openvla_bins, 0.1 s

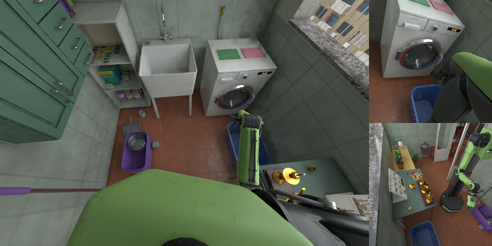R 302 -6 744, -10 43 90, 53 -74 41, 71, tips 15 -12 123, 15 104 124, 6 43 74, -10 40 66. Base. Camera 963, 0 -48 -88

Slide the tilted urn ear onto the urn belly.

128 128 128 128 128 128 188 128 128 128 128 128 128 128 128 128 128 128 128 128 128 125
